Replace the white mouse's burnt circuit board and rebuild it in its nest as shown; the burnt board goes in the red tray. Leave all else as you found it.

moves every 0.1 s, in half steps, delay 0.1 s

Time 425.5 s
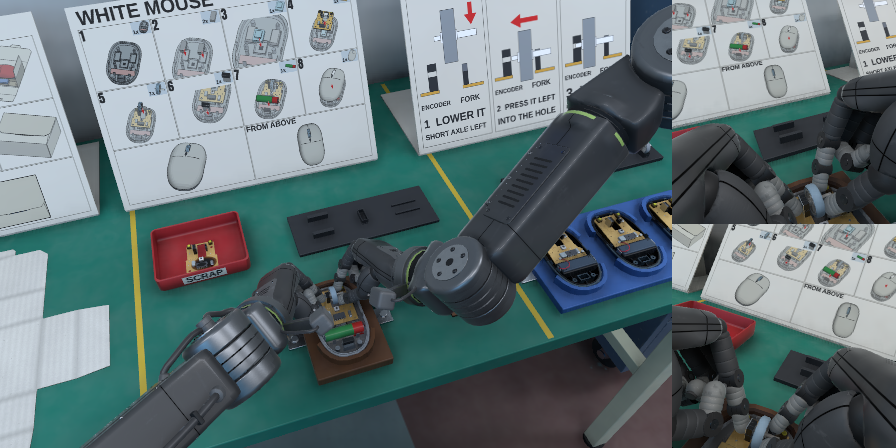C548 R499639346449586497471486595000t513530605i513549605m505537562r492534556l482533550e584571362 L492640344552581529530514406000t518463568i514457605m505463563r491466556l481467550e438596246

R496502499496506499500 L508508498
R494504498494508498500i500499500 Li501505498
R494504498494508498500 L510508500i500503499
R494504498494506498500t501500499 Li500502499
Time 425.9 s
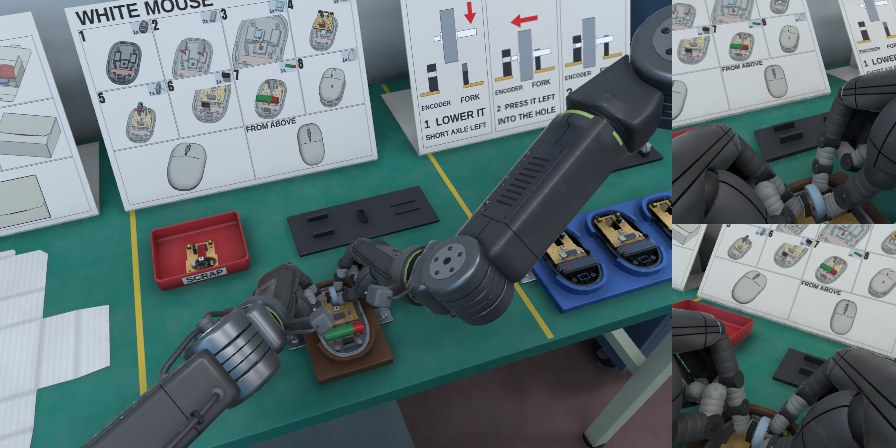C548 R499638346449586497474488596000t512531605i513549606m505537562r492534556l482533550e584571362 L492640344551581529531514406000t518463568i514458605m505463563r491466556l481467550e438596246

R491504499494506498500 Li500503499
R491504499494506498500 L511508498
R491504499496506499500t502499500 L513508499
Li501505498
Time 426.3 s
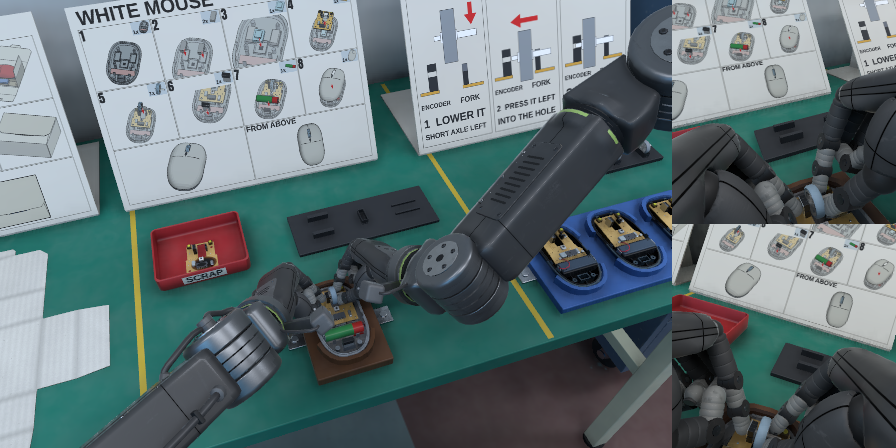C548 R499639346450587496478492597000t511531604i513548606m505537562r492534556l482533550e583571361 L492640344551581529531514406000t518463568i514458605m505463563r491466556l481467550e438596246

hold
Rt503500500 Li501506497
hold
Li502511496
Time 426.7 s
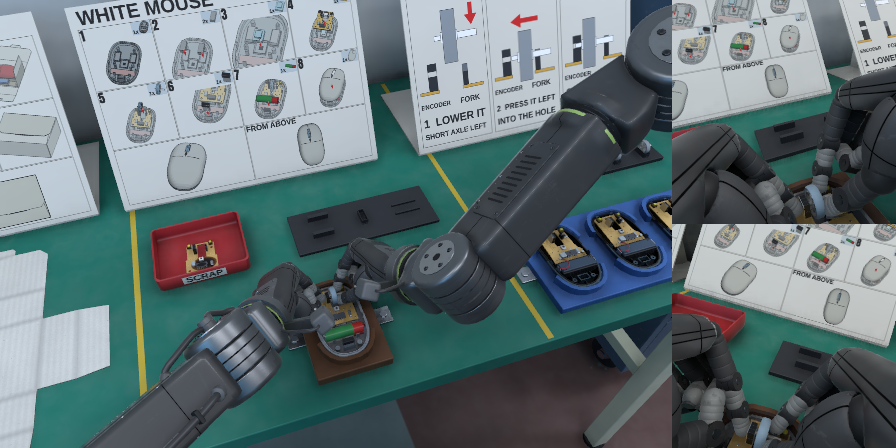C548 R499639347450587496480493598000t511530604i513548605m505537562r492534556l482533550e582571361 L492640344551581529531514406000t518463568i514458605m505463563r491466556l481467550e438596246

Rt504500501 Li502511495
Rt505500501 Li502512495
Li502510495
hold
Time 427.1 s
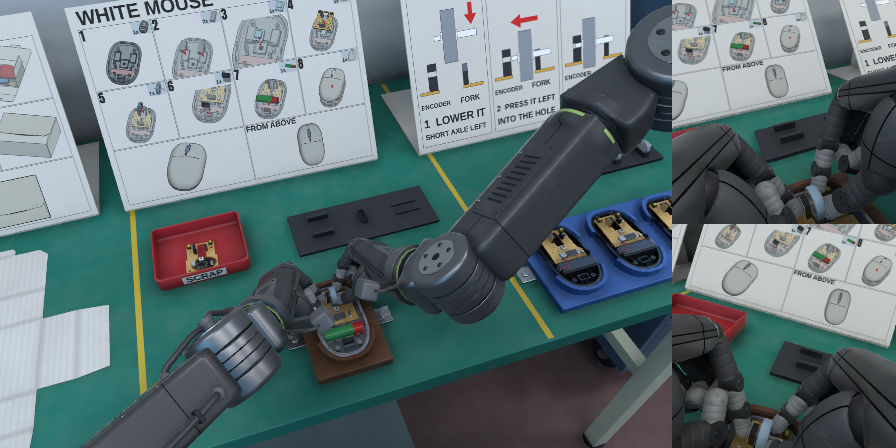C548 R499639346450587496479493598000t511530604i513548606m505537562r492534556l482533550e582571361 L492640344551581529531514406000t518463568i515460604m505463563r491466556l481467550e438596246

Rt506500500i500500499 Li501513494
R492504497499502502500 Li502512495
R492504497499504502500t507501501i500501500 Li502511495
R491504496497506501500t505501500 L514508497
